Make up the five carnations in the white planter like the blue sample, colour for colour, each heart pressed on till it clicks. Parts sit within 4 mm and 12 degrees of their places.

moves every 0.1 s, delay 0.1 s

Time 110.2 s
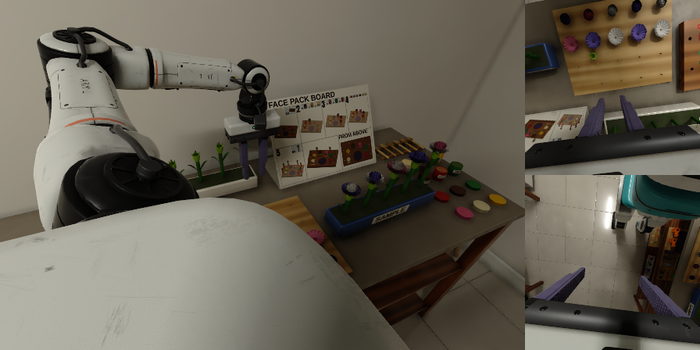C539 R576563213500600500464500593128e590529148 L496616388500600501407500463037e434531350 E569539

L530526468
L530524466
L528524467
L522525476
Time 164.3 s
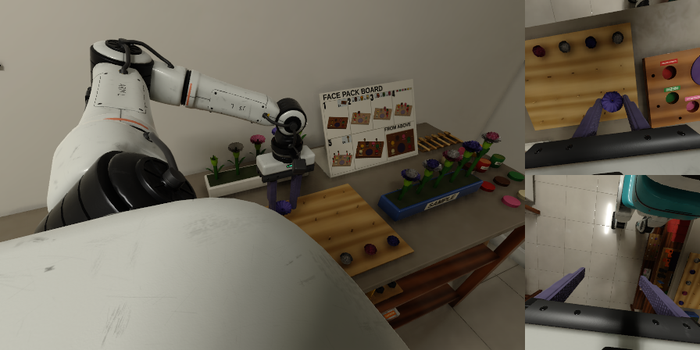C539 R576563214500600500464500593128e590529148 L510626374500600500406500465049e440531353 E569539

L466478530
L468478529
L468478530
L467478531
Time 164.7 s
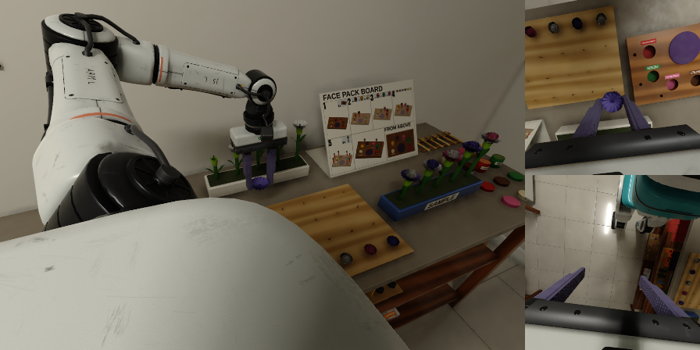C539 R576563214500600500464500593128e590529148 L495616387500600500406500465049e434525348 E569539

L466478531
L466479530
L467481530
L466484531
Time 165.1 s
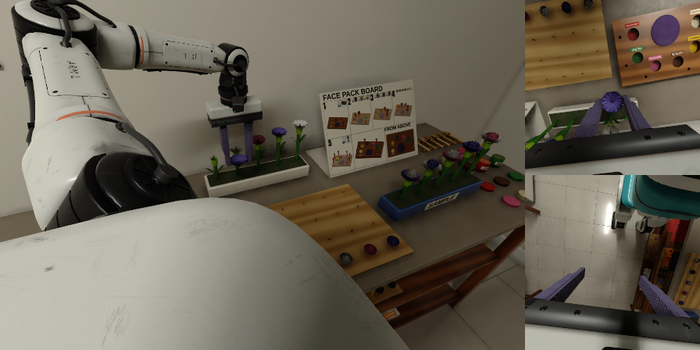C539 R576563214500600500464500593128e590529148 L480606401500600500406500465049e431522346 E569539

L465490533
L465497532
L473508524
L485517514501501501500
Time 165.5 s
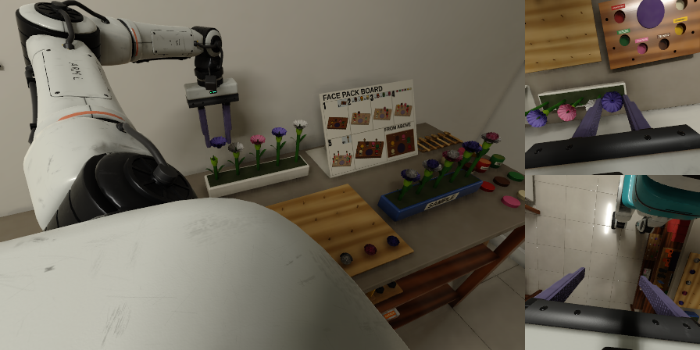C539 R576563214500600500464500593128e590529148 L464603414501600499406500465049e433525348 E569539

L494518506
L498515501
L499508500
hold
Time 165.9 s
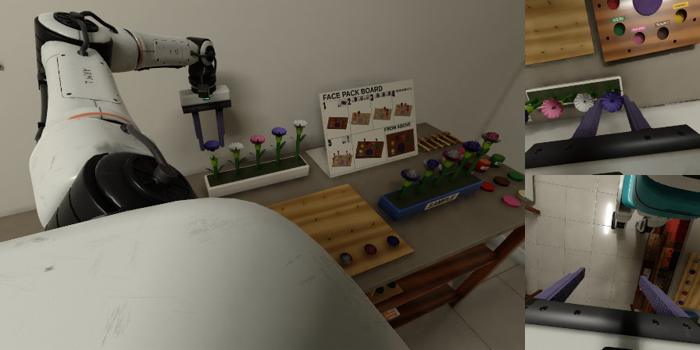C539 R576563213500600500464500593128e590529148 L462610417500600500406500466049e434526349 E569539

hold
hold
L501503499
L501505499
L500507499
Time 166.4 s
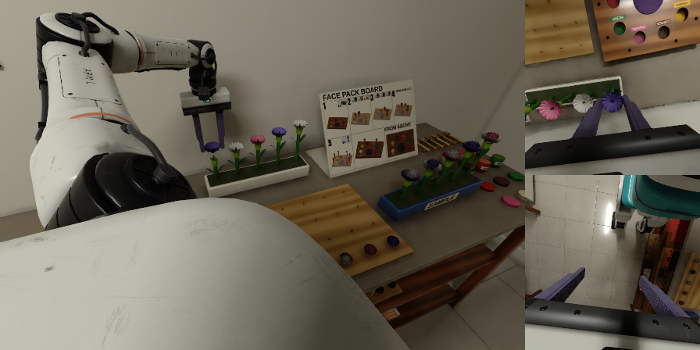C539 R576563214500600500464500593128e590529148 L462611417500600500406500466049e434526349 E569539

L500508500
L500508501
L500507501
L500504500
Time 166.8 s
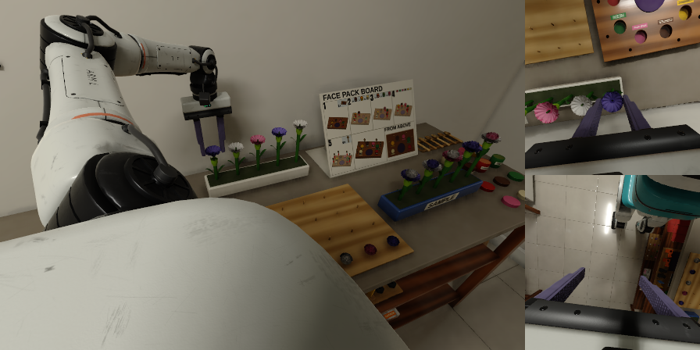C539 R576563214500600500464500593128e590529148 L462614417500600500406500466049e435527350 E569539

hold
hold
L500503500
L500506500
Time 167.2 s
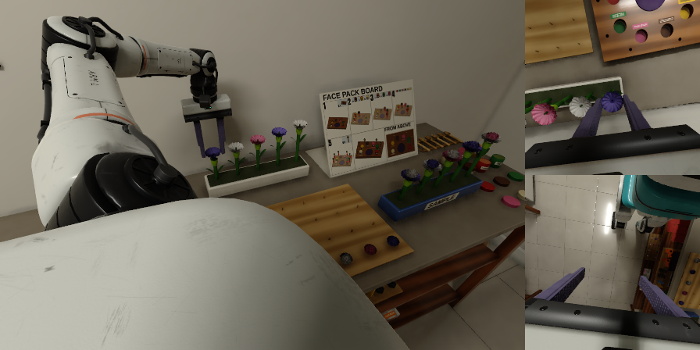C539 R576563214500600500464500593128e590529148 L462615417500600500406500466049e435527350 E569539

L500507500
L500506500500500500514
L500504500500500500511
hold
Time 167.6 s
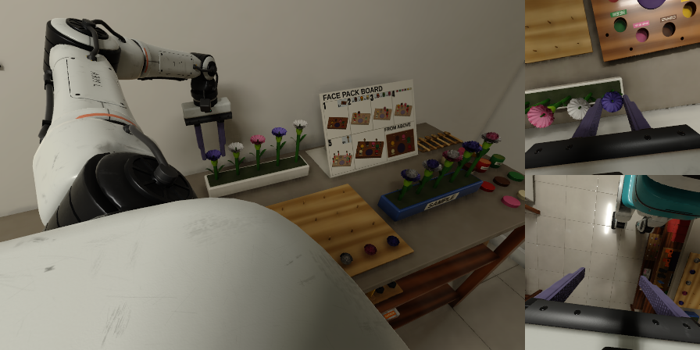C539 R576563214500600500464500593128e590529148 L462618417500600500406500466049e435528350 E569539

hold
hold
hold
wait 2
L499488500e496500498
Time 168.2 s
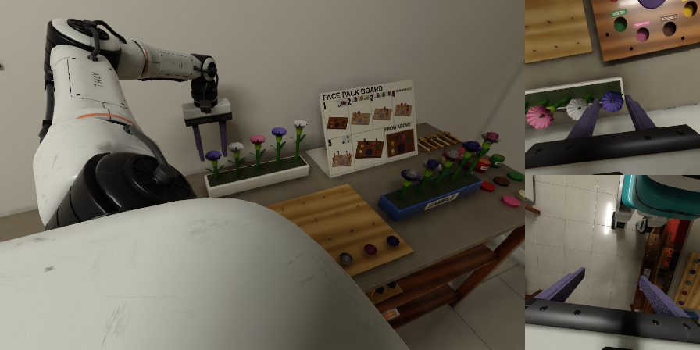C539 R576563214500600500464500593128e590529148 L462618417500600500406500466060e435528350 E569539

L500476499
L506474491
L512479481500500500483
L520489469
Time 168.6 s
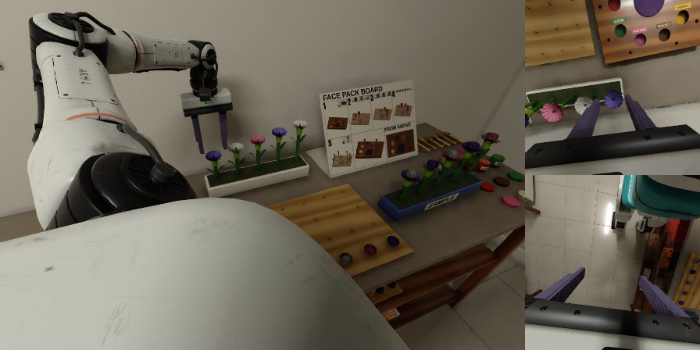C539 R576563214500600500464500593128e590529148 L464608413500600501406500466060e431524347 E569539

L526501460
L528510458499499500500
L528513458
L528515457
